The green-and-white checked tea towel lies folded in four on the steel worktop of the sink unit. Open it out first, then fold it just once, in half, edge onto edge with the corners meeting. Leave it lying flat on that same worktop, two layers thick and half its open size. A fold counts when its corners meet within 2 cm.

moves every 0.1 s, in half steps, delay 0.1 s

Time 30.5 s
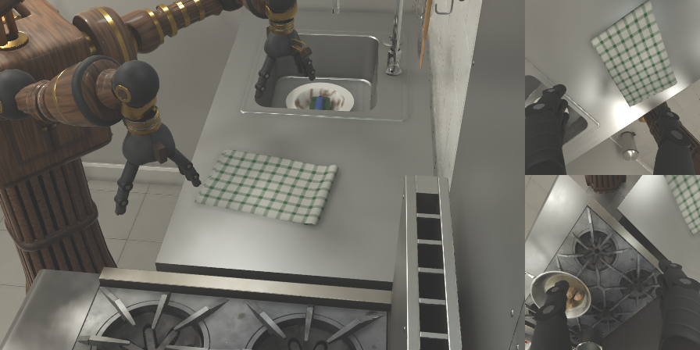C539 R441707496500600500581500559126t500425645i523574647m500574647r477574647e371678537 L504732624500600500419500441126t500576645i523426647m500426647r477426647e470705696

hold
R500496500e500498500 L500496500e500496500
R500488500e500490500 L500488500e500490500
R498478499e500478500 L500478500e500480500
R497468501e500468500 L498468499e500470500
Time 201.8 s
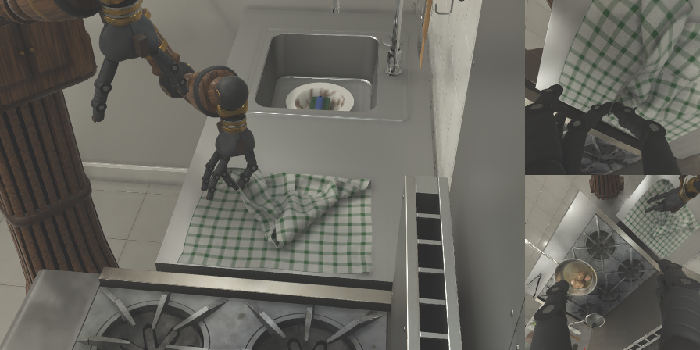C539 R441655496500600500581500559126t500425645i523574647m500574647r477574647e371626537 L473768569500598480595507532000t500508645i523422645m500495648r477422645e434743650

L466498470492530499500
L464500468492528499500
L464504468492526499500
L464508468491526501500
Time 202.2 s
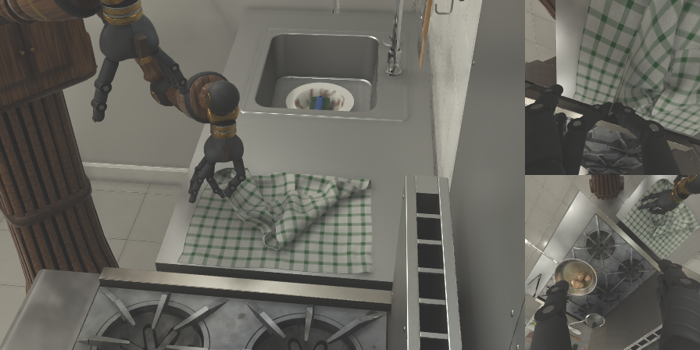C539 R441655496500600500581500559126t500425645i523574647m500574647r477574647e371626537 L465768562495596474599508509000t500508645i523422645m500495648r477422645e428746644

L462512467492526504500
L462514467492524504500
L464514468491522503500
L464514468491520503500
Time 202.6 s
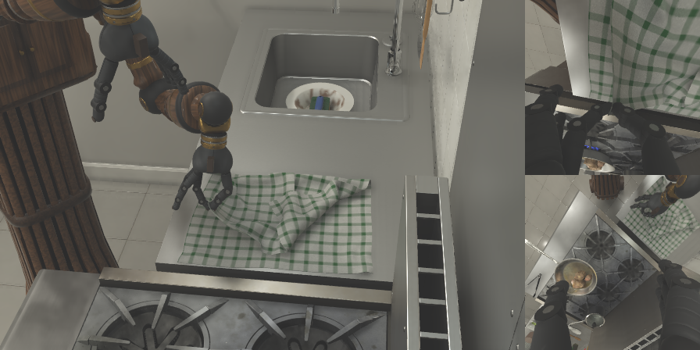C539 R441655496500600500581500559126t500425645i523574647m500574647r477574647e371626537 L457771554488595470599510490000t500508645i523422645m500495648r477422645e421748638

L462514469492520504500
L466514470492518504500
L481508481493510502500
L494502494
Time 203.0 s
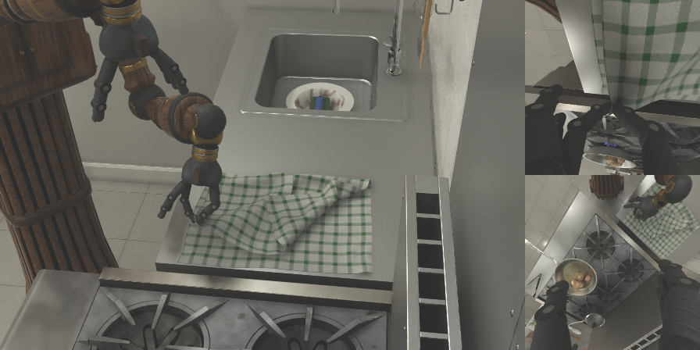C539 R441655496500600500581500559126t500425645i523574647m500574647r477574647e371626537 L450774547481592466596511475000t500508645i523422645m500495648r477422645e415749633

hold
hold
hold
hold
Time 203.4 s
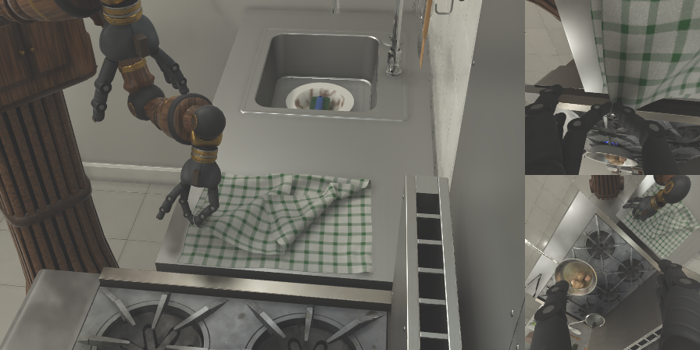C539 R441655496500600500581500559126t500425645i523574647m500574647r477574647e371626537 L449774547480592466596511475000t500508645i523422645m500495648r477422645e414749633

hold
L491514489496510494500
L484530478489518490500
L479538474486520491500
L481536475486518491500
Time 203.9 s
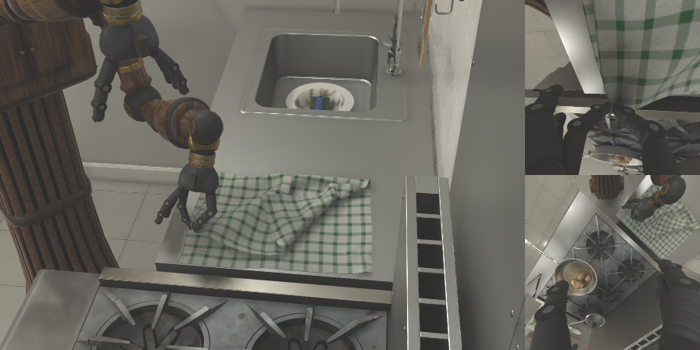C539 R441655496500600500581500559126t500425645i523574647m500574647r477574647e371626537 L448777545481591463595507468000t500508645i523422645m500495648r477422645e411749633

L485530481489512494500
L490526486
L491522489
L493522489
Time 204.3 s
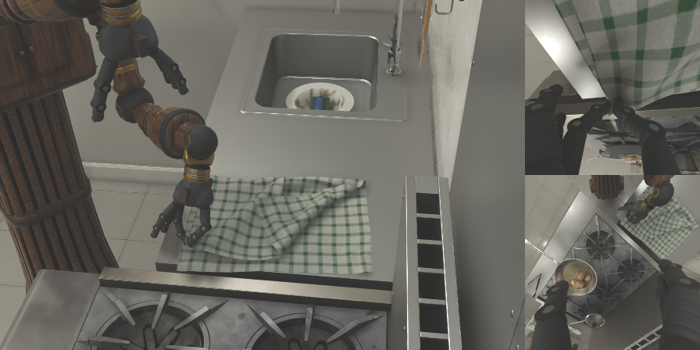C539 R441655496500600500581500559126t500425645i523574647m500574647r477574647e371626537 L444784540481589459591500459000t500507645i523422645m500495648r477422645e406750632

L493522489
L492520491
L496512494
L498504499501500498500
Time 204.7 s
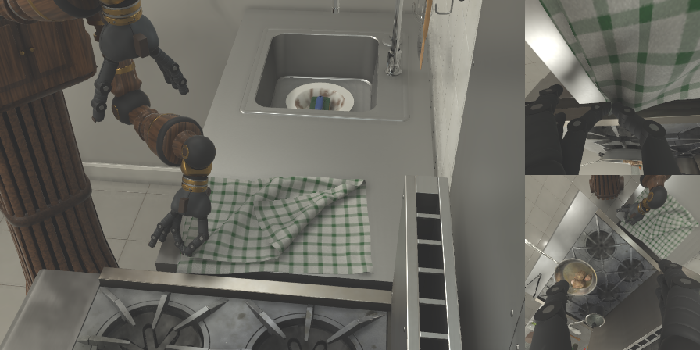C539 R441655496500600500581500559126t500425645i523574647m500574647r477574647e371626537 L443789538481589459591500459000t500507645i523422645m500495648r477422645e404750630

hold
hold
hold
L503470516497498503500
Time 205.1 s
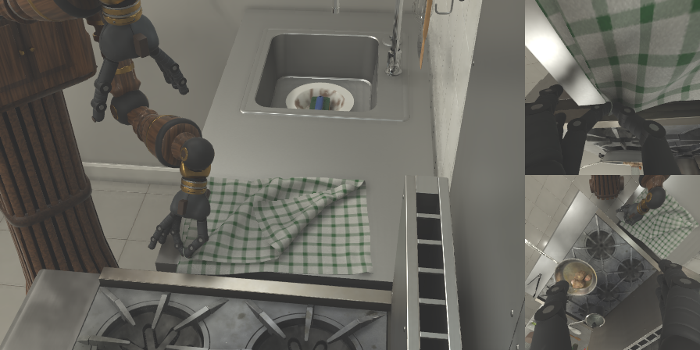C539 R441655496500600500581500559126t500425645i523574647m500574647r477574647e371626537 L443790538482589459591500459000t500507645i523422645m500495648r477422645e403750630

L507440532496498507500
L509430537496500507500
L509430538496500505500
L511432539497500503500
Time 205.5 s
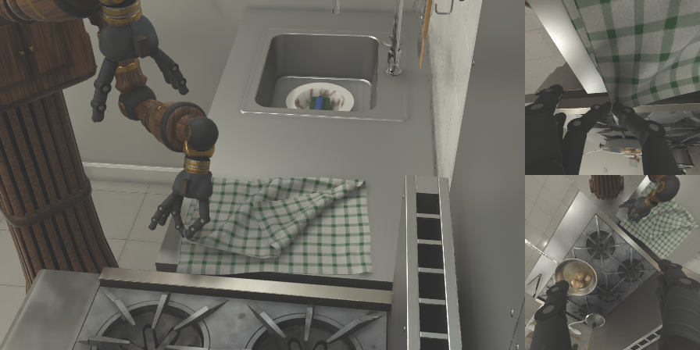C539 R441655496500600500581500559126t500425645i523574647m500574647r477574647e371626537 L444778544479587456592502460000t500507645i523422645m500495648r477422645e407750636

L511434539
L509434538498502499500
L511432539
L510432541499504497500
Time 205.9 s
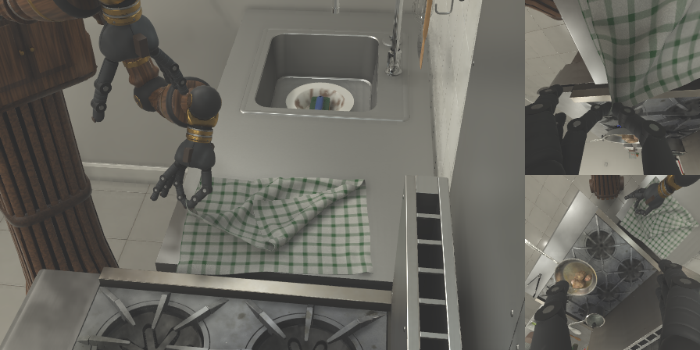C539 R441655496500600500581500559126t500425645i523574647m500574647r477574647e371626537 L446763553479587455592501460000t500507645i523422645m500495648r477422645e416749644

L510434541500506494500
L511434539499504491500
L509432537499504491500
L509432537501506490500
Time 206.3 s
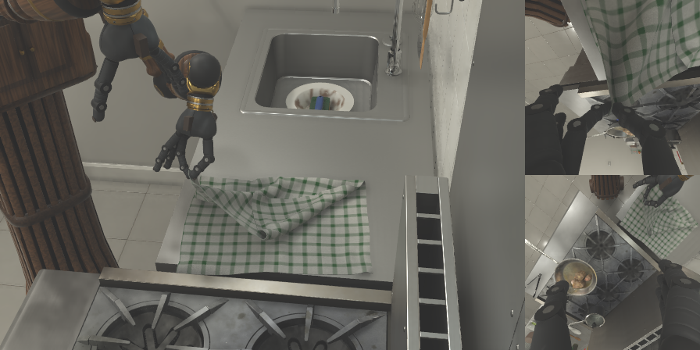C539 R441655496500600500581500559126t500425645i523574647m500574647r477574647e371626537 L449748562482587454591496458000t500507645i523422645m500495648r477422645e429745653

L509432537502506486500
L509432538501506484500
L507436536501506484500
L503460522501504490500
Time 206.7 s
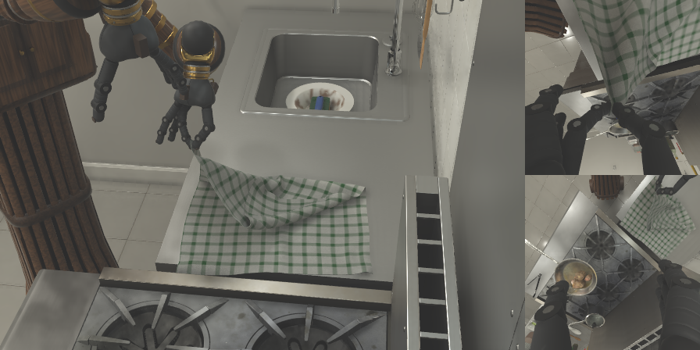C539 R441655496500600500581500559126t500425645i523574647m500574647r477574647e371626537 L451733570491589456588486454000t500507645i523422645m500495648r477422645e444737660

hold
hold
hold
hold
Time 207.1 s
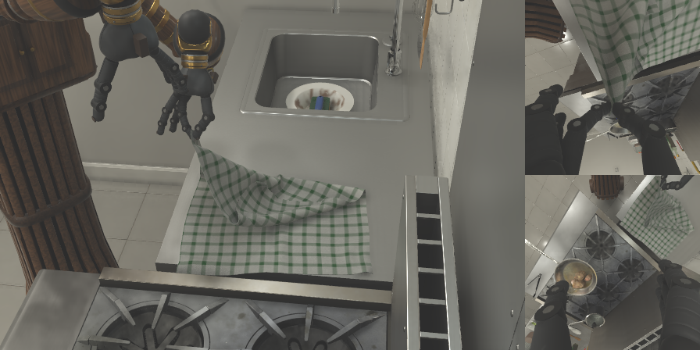C539 R441655496500600500581500559126t500425645i523574647m500574647r477574647e371626537 L451730572493590456587484453000t500507645i523422645m500495648r477422645e448733662

hold
hold
hold
hold
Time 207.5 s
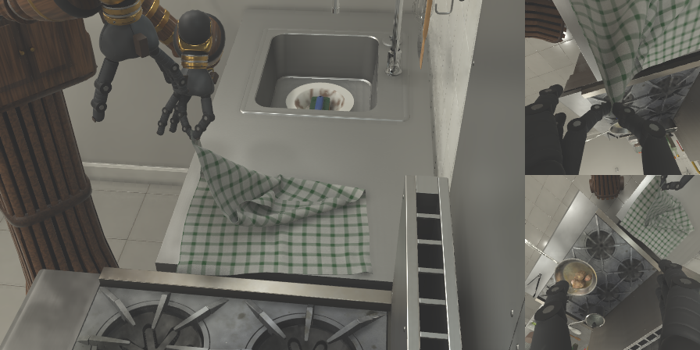C539 R441655496500600500581500559126t500425645i523574647m500574647r477574647e371626537 L451730572493590456587484453000t500507645i523422645m500495648r477422645e448733662

hold
hold
hold
hold
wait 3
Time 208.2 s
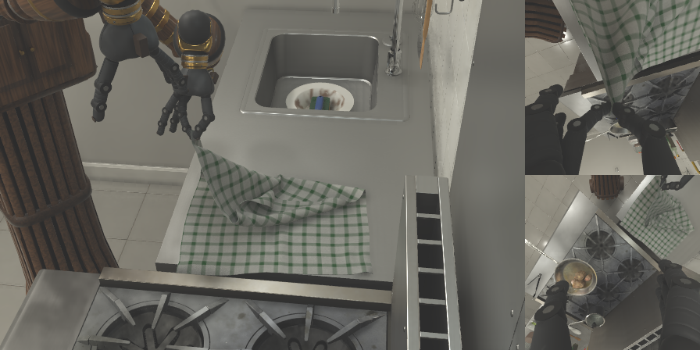C539 R441655496500600500581500559126t500425645i523574647m500574647r477574647e371626537 L451730572493590456587484453000t500507645i523422645m500495648r477422645e448733662

L501496498498502499500
L508484488494504494500
L513476473489506488500
L503502457488504498500
L492538445490500511500
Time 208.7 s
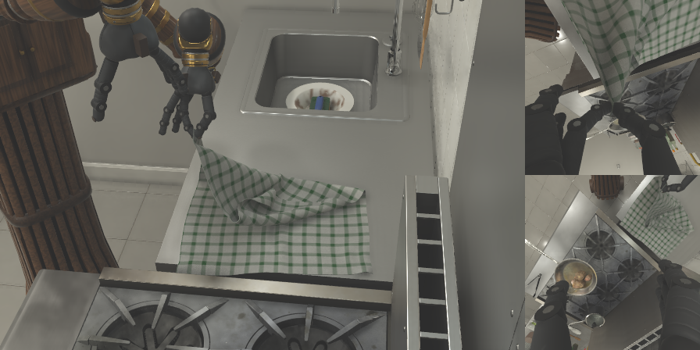C539 R441655497500600500581500559126t500425645i523574647m500574647r477574647e371626537 L453727568495588452584478451000t500507645i523422645m500495648r477422645e449734659

L487556441493498517500
L487560443494496517500
L485562447498496514500
L486564451500496513500
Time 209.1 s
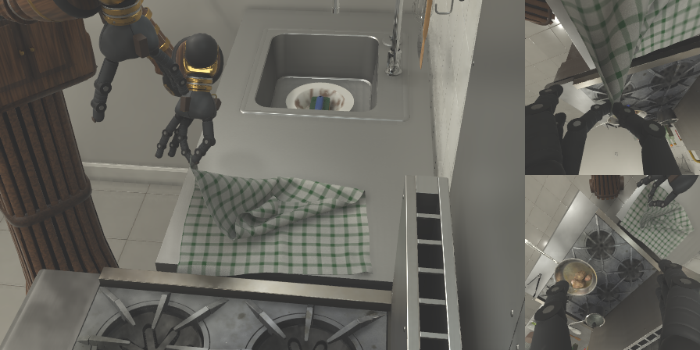C539 R441655496500600500581500559126t500425645i523574647m500574647r477574647e371626537 L451738556486584447587485453000t500507645i523422645m500495648r477422645e434743648

L487566456503494511500
L488568458506494508500
L489566463506494506500
L490562465508496502500
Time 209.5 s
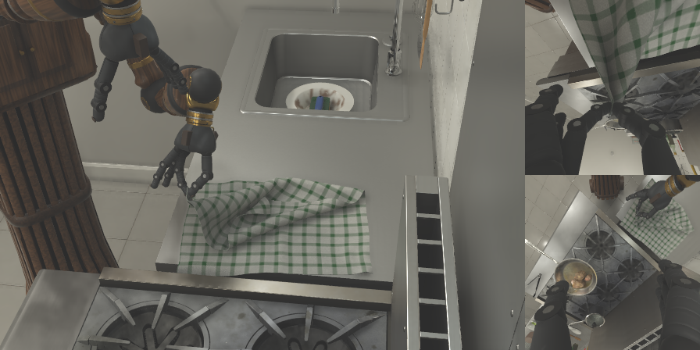C539 R441655496500600500581500559126t500425645i523574647m500574647r477574647e371626537 L448753545480583449590494456000t500507645i523422645m500495648r477422645e420748638

L491560470510496501500
L492558472511496499500
L493556475511496499500
L493552477511498497500
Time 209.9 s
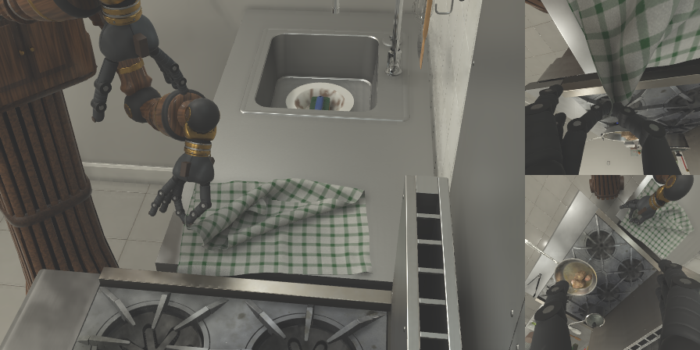C539 R441655496500600500581500559126t500425645i523574647m500574647r477574647e371626537 L446767538480587454591498458000t500507645i523422645m500495648r477422645e411749630

L494532486507498498500
L497510495
hold
hold
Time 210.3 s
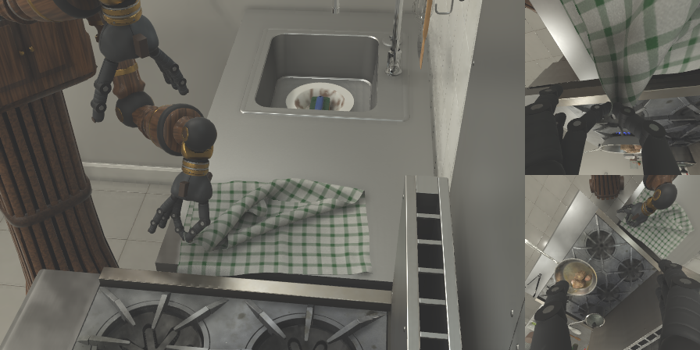C539 R441655496500600500581500559126t500425645i523574647m500574647r477574647e371626537 L445774535482589458591500459000t500507645i523422645m500495648r477422645e408748625

hold
hold
hold
hold
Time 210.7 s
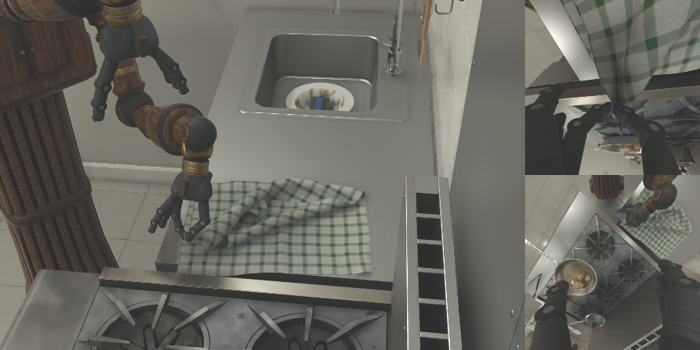C539 R441655496500600500581500559126t500425645i523574647m500574647r477574647e371626537 L445774535482589458591500459000t500507645i523422645m500495648r477422645e407748625

hold
hold
L496518494
L492536487
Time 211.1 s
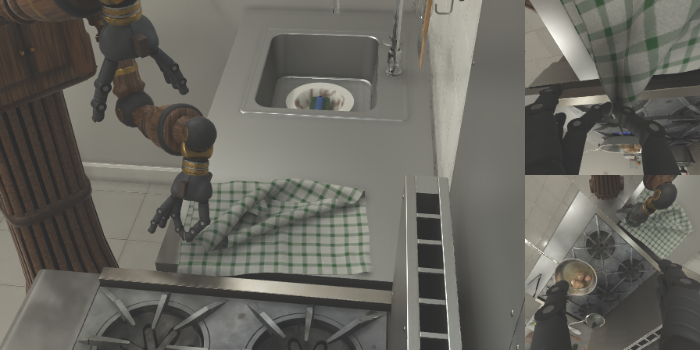C539 R441655496500600500581500559126t500425645i523574647m500574647r477574647e371626537 L445775535482589458591500460000t500507645i523422645m500495648r477422645e407748625

L490542484
L490540484
L491534489
L494530492
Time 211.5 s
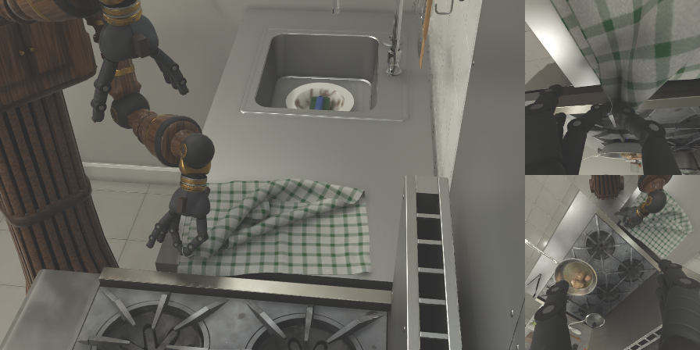C539 R441655496500600500581500559126t500425645i523574647m500574647r477574647e371626537 L443784531481589459591500459000t500507645i523422645m500495648r477422645e405748624

L494528492
L494524494
L495514496
hold
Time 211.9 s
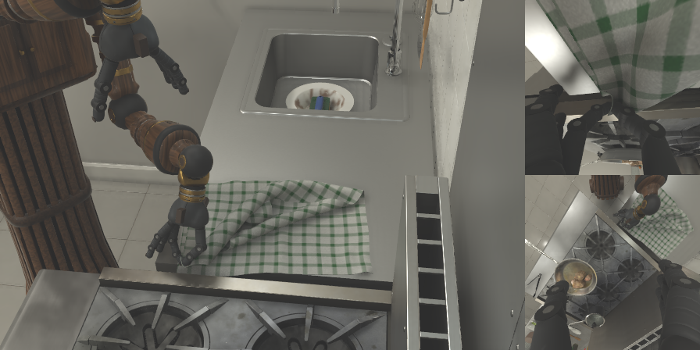C539 R441655496500600500581500559126t500425645i523574647m500574647r477574647e371626537 L442790530482589459591500459000t500507645i523422645m500495648r477422645e403748623

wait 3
Lt500483492m500527484
Lt500492495i500493497m500517490r500494497
Lt500507499i500483491m500496497r500484490
Lt500518500i500485491m500482499r500482489
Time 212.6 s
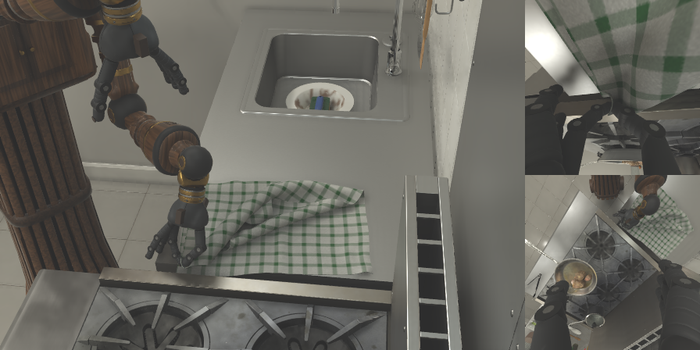C539 R441655496500600500581500559126t500425645i523574647m500574647r477574647e371626537 L442790530482589458591500460000t500507645i523421645m500495648r477421645e403748623

Lt500520500i500487491m500479499
Lt500517500i500491493m500481500r500489492
Lt500508500i500490492m500491500r500492494
Lm500498500
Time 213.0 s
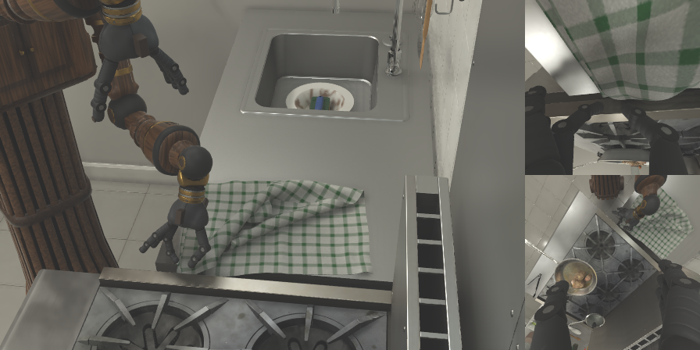C539 R441655496500600500581500559126t500425645i523574647m500574647r477574647e371626537 L442790530482589458591500460029t500524645i523404635m500477646r477403634e403748623

hold
hold
L500496500r500499499
L500484500
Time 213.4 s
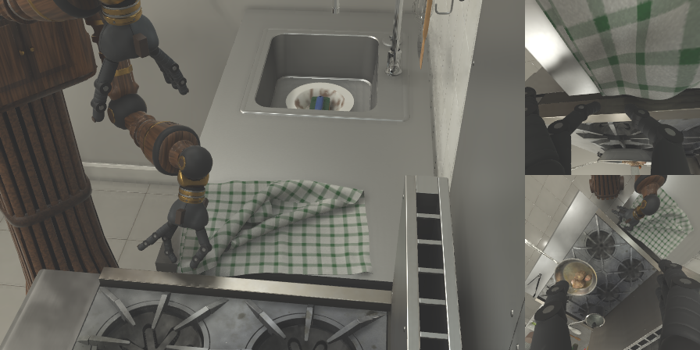C539 R441655496500600500581500559126t500425645i523574647m500574647r477574647e371626537 L442790530482589458591500459035t500527645i523398629m500475646r477398630e403748623

L498470499
L496462499
L498460499
L515448507501502503500
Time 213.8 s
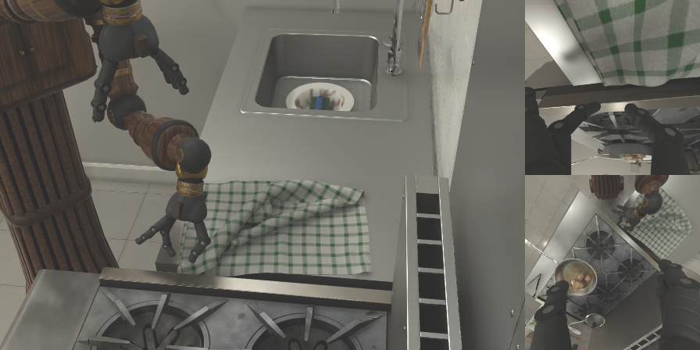C539 R441655496500600500581500559126t500425645i523574647m500574647r477574647e371626537 L442783529482589458591500460035t500527645i523398629m500475646r477399630e402748622

L537438514503502505500
L558442521507498504500
L572454530510496501500
L581474535515492499500
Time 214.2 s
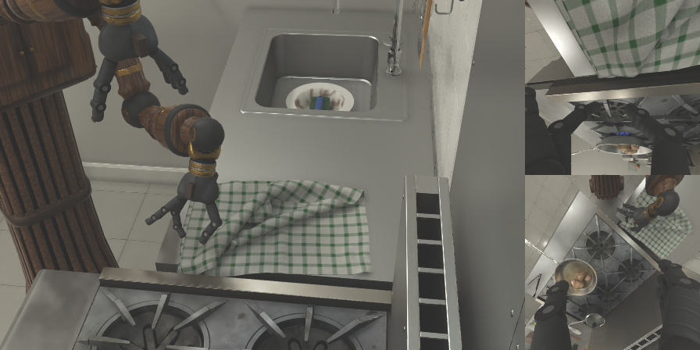C539 R441655496500600500581500559126t500425645i523574647m500574647r477574647e371626537 L451771533480590461592503460035t500527645i523398629m500475646r477399630e413746621

L589490537520486498500
L593496538520484496500
L592496540520482496500
L592496540520480496500
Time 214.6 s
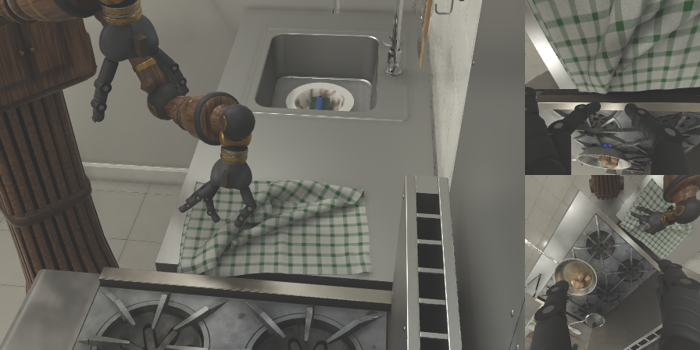C539 R441655496500600500581500559126t500425645i523574647m500574647r477574647e371626537 L471769542485595473595506470035t500527645i523398629m500475646r477399630e429742623

L592498540520480496500
L594498541520480496500
L592498540518478495500
L593496538516478495500
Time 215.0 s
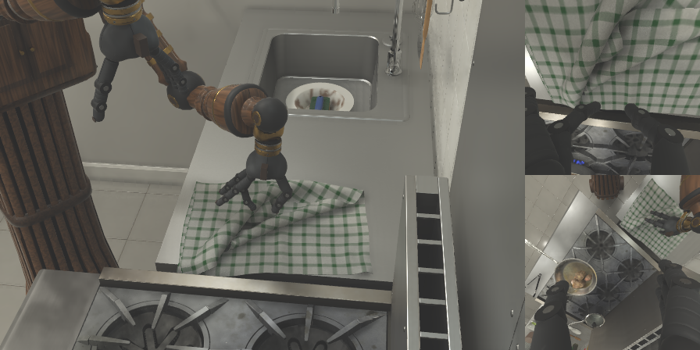C539 R441655496500600500581500559126t500425645i523574647m500574647r477574647e371626537 L492769551491599486599507487035t500527645i523398629m500475646r477399630e443735623

L592496540516478495500
L592496540514476496500
L592498540511474493500
L592498540509476492500
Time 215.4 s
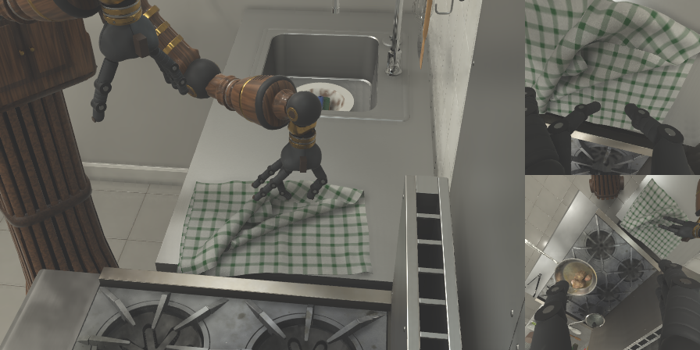C539 R441655496500600500581500559126t500425645i523574647m500574647r477574647e371626537 L513768560495600496600505506035t500527645i523398629m500475646r477399630e454725621

L586498538509478492500
L551496523506486494500
L515498507
hold
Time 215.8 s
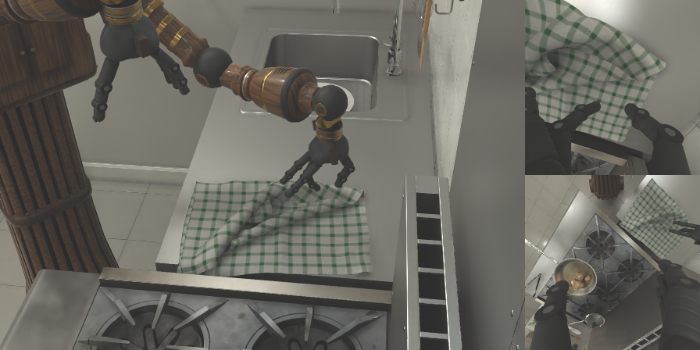C539 R441655496500600500581500559126t500425645i523574647m500574647r477574647e371626537 L528768566499600501598500519035t500527645i523398629m500475646r477399630e461717619

hold
hold
hold
L503510505498484499500t500505500m500495500
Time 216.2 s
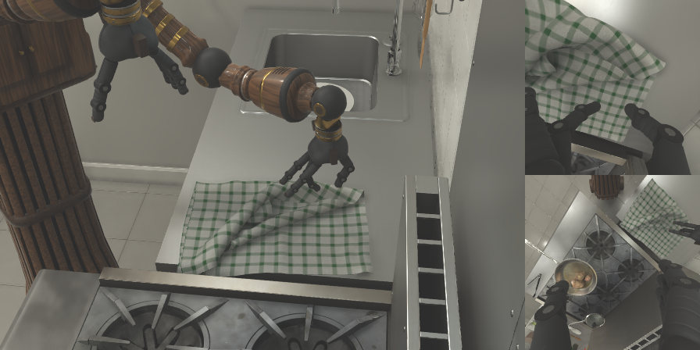C539 R441655496500600500581500559126t500425645i523574647m500574647r477574647e371626537 L528768566500600501598500519035t500527645i523398629m500475646r477399630e461717619

L504520508498468499500
L503522509498462499500m500495500
L503522509499462497500
L503522509499464497500
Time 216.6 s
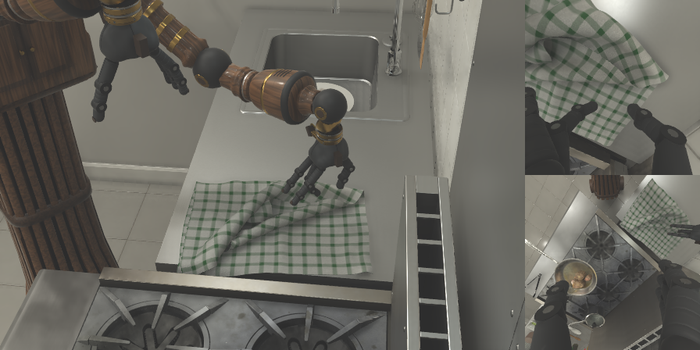C539 R441655496500600500581500559126t500425645i523574647m500574647r477574647e371626537 L528772568501600499591500541043t500531645i523398629m500470646r477399630e461718621

L503522509496464499500
L503522509496462499500
L503522509499462497500
L501522509499464497500
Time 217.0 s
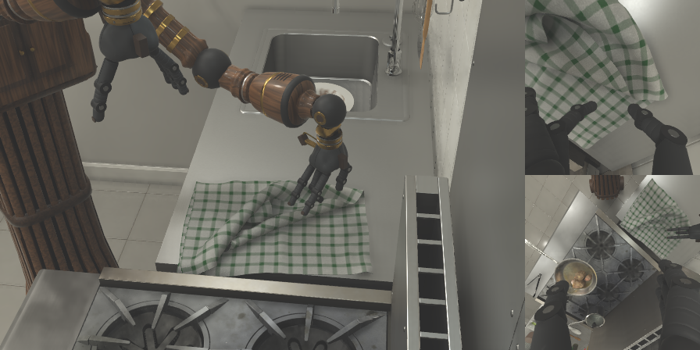C539 R441655496500600500581500559126t500425645i523574647m500574647r477574647e371626537 L529777570502600498576499566045t500532645i523398629m500469646r477399630e460720623

L501522509499464497500
L503522509498464499500
L502524507498466499500
L501530504499478497500
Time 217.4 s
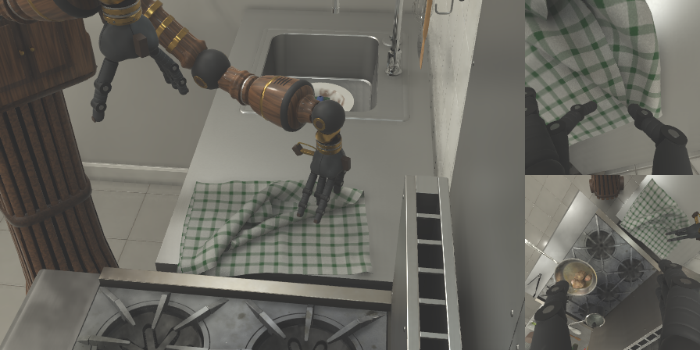C539 R441655496500600500581500559126t500425645i523574647m500574647r477574647e371626537 L530783572504600498554500584045t500532645i523398629m500469646r477399630e459721624

L501534503
L499532502500498500500
L500528500
L500526500
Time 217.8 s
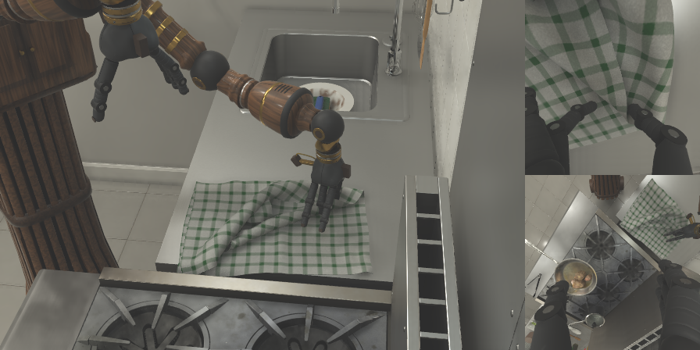C539 R441655496500600500581500559126t500425645i523574647m500574647r477574647e371626537 L530790572505600498548499588045t500532645i523398629m500469646r477399630e459721623

L500520500
L497510501
L497506501
hold
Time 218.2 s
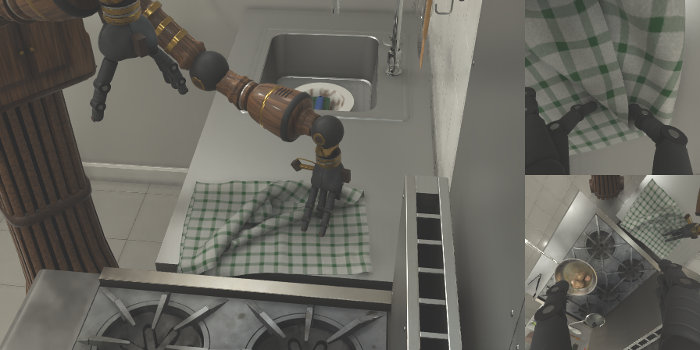C539 R441655496500600500581500559126t500425645i523574647m500574647r477574647e371626537 L530793572505600498548499588045t500532645i523398629m500470646r477399630e459721622

Lm500500501
Lt500505501m500494501
L501506504t500516501m500484501
L502506507t500527500m500472500
L504506508t500538497m500461497
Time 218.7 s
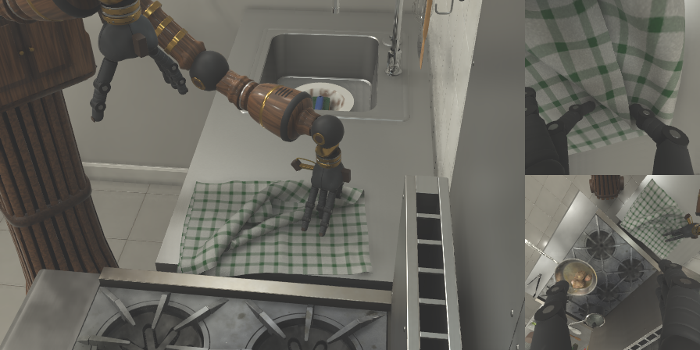C539 R441655496500600500581500559126t500425645i523574647m500574647r477574647e371626537 L531793572505600498548499588055t500538645i523398629m500465647r477399630e459721622

L502506507t500537495m500455493
L502506507t500529494m500462491
L503502505t500521494m500483496
L504500508t500510496m500507503
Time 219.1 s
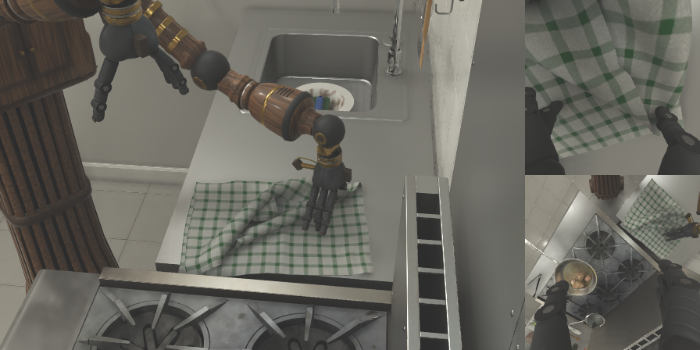C539 R441655496500600500581500559126t500425645i523574647m500574647r477574647e371626537 L531794574505600498548499588126t500576642i523398629m500417641r477399630e459721623

L502498507t500499501m500516506
L502498507t500490504m500515505
L502498507t500489505m500509503
L502500507m500507503
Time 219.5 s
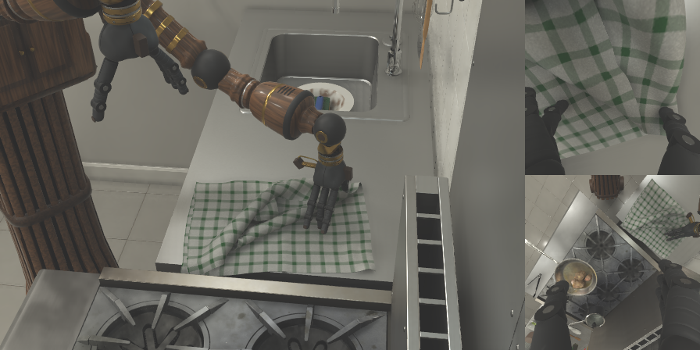C539 R441655496500600500581500559126t500425645i523574647m500574647r477574647e371626537 L532793575505600498548500588126t500576642i523398629m500429645r477399630e459721624

L503502505
L503502505t500496502m500505502
L504502508t500498501
L504504508t500495502i500502502m500509502r500500499
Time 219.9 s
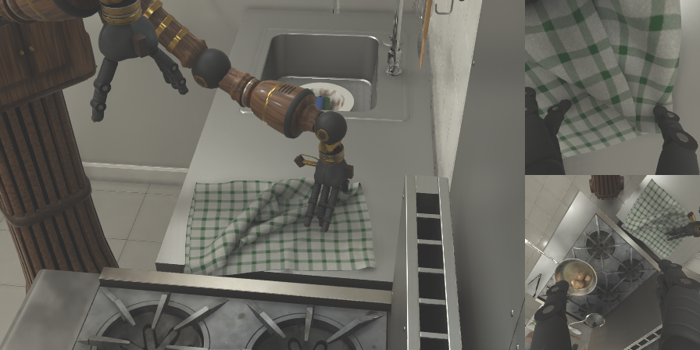C539 R441655496500600500581500559126t500425645i523574647m500574647r477574647e371626537 L533793576505600498548500587121t500570645i523398629m500432647r477399630e460721625

L504504508t500492503i500506505m500514503r500503502
L502504507t500490503m500517503r500506505
L502506507i500506505m500513502r500506505
L504508508t500496500i500506505m500506501r500505503
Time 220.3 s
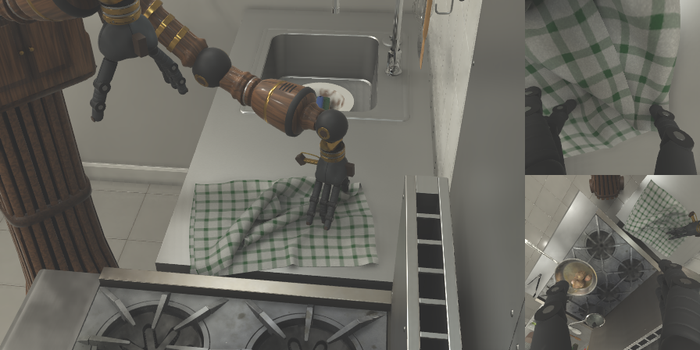C539 R441655496500600500581500559126t500425645i523574647m500574647r477574647e371626537 L533792577505600498548500587107t500565647i523402633m500440648r477405636e460720625

L504508508t500499499i500507505m500502500r500502502
L502508507m500500499r500500499
L503508509i500502501m500500499r500501500
L503506509t500500499i500501500r500500499
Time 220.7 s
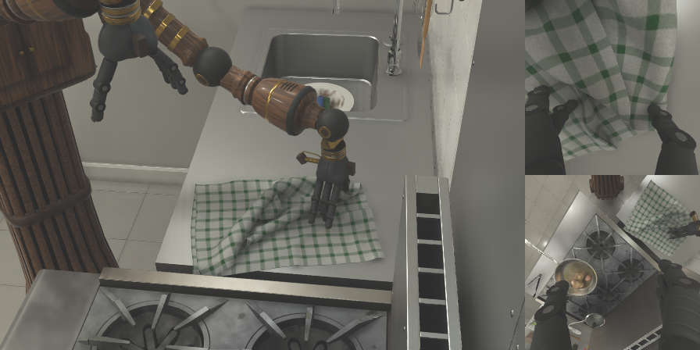C539 R441655496500600500581500559126t500425645i523574647m500574647r477574647e371626537 L534793578505600498548500587105t500563646i523410639m500440648r477409638e460720626

L501506509i500498498r500498499
L502506507i500496497r500496497
L502506507i500494496r500495497
Li500494496m500502500r500496497
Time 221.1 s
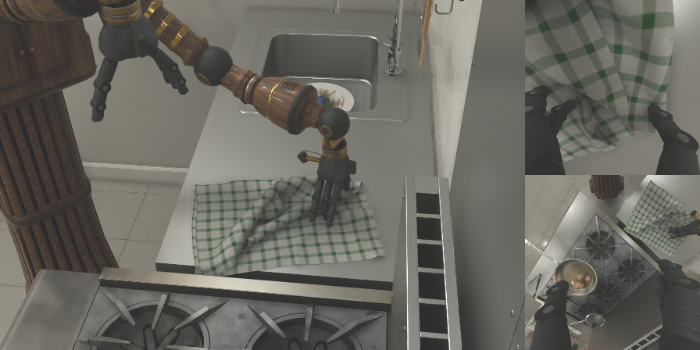C539 R441655496500600500581500559126t500425645i523574647m500574647r477574647e371626537 L535793580505600498548500588106t500562646i523407637m500438647r477407636e461720627

Lr500496497
Li500497498r500497498
Li500498498r500497498
Li500498498
L499502502r500499499
L499488502i500498498r500499499
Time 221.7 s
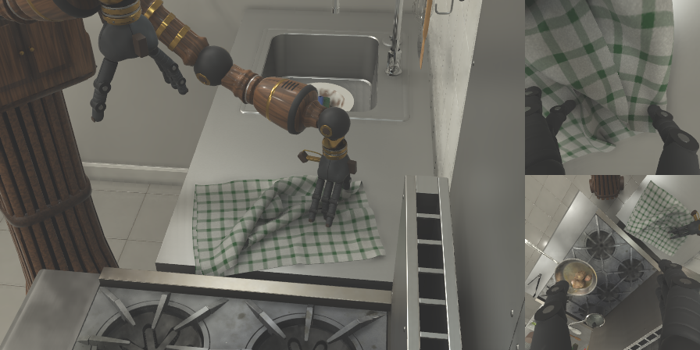C539 R441655496500600500581500559126t500425645i523574647m500574647r477574647e371626537 L535793580505600498548499588106t500562645i523402633m500438646r477401632e461720627

L500474500i500497498m500501500r500497498
L500464500i500497498m500499500r500496496
L498458499500502500500i500498498
L493448489500508500500
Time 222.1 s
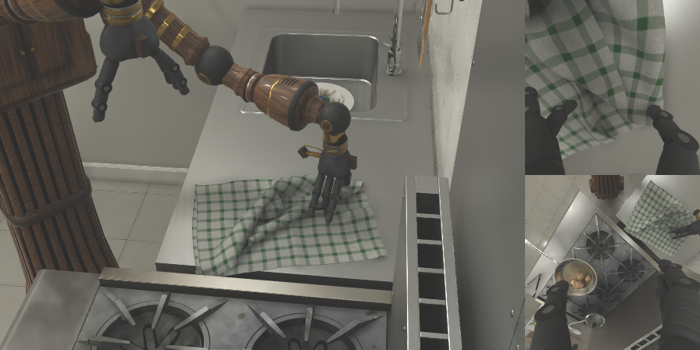C539 R441655496500600500581500559126t500425645i523574647m500574647r477574647e371626537 L535788580505600498548499587105t500562645i523398630m500440647r477400631e461721629

L486440477500516500500
L479446466498520499500i500496497
L476460459496522499500i500496496
L473472453495522496500
